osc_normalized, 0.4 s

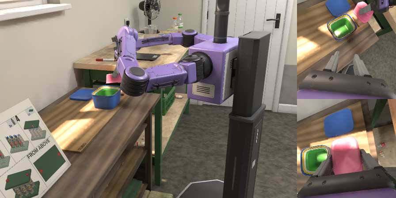R 686 -2 877, 37 34 -86, 35 -91 -21, 83. L 451 223 997, 39 -31 -87, -44 -89 12, 45. Base. Camera -513 1414 1411, 53 -77 -35, -83 -56 -1

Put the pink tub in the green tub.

[-0.149, 0.036, 0.282, 0.369, 0.626, -0.381, -0.68, 0.070, -0.139, 0.068, -0.279, -0.123, -0.427, 0.18, 0.000, 0.000, 0.000]
